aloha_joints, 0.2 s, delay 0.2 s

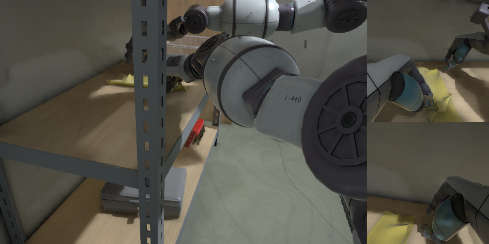R joints 37 35 -12 91 29 -27 32, 768 -355 497, 38 31 -87, 92 -23 31, 11, tips 21 36 153, 23 80 154, 9 55 93. L joints 51 12 -65 92 -31 -43 103, 617 -244 474, 27 -59 -76, -96 -13 -24, 0, tips 21 -49 154, 25 -63 155, 9 -55 81. Torso joints 297. Camera 359 517 757, 22 -86 -45, -96 -27 4
[0.888, 0.204, -1.130, 1.603, -0.542, -0.758, 1.798, 0.00, 0.021, -0.049, 0.154, 0.025, -0.063, 0.155, 0.009, -0.055, 0.081, 0.644, 0.602, -0.203, 1.593, 0.502, -0.465, 0.561, 0.09, 0.021, 0.036, 0.153, 0.023, 0.080, 0.154, 0.009, 0.055, 0.093, 0.297]

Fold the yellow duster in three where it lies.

[0.887, 0.203, -1.130, 1.599, -0.545, -0.756, 1.799, 0.00, 0.022, -0.057, 0.151, 0.026, -0.055, 0.152, 0.009, -0.055, 0.081, 0.638, 0.618, -0.204, 1.605, 0.531, -0.475, 0.569, 0.10, 0.021, 0.035, 0.153, 0.023, 0.080, 0.154, 0.009, 0.055, 0.093, 0.297]
